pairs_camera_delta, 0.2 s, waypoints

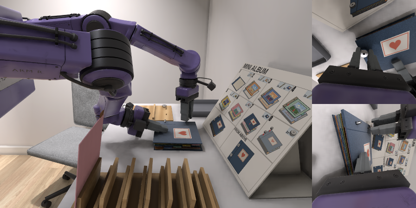R 28 89 737, 92 30 26, 36 -91 -22, 0. L 121 49 812, 0 95 30, -59 24 -77, 24. Base. Camera 348, 0 -95 -30

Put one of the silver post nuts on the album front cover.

R: position x=+0 y=+0 z=+0 rotation rx=+0.0 ry=-0.1 rz=+0.1 | L: position x=+0 y=+2 z=+1 rotation rx=+0.0 ry=-0.5 rz=-0.1 grip=-5 | base forward=+0 left=+0 turn_left=+0.0
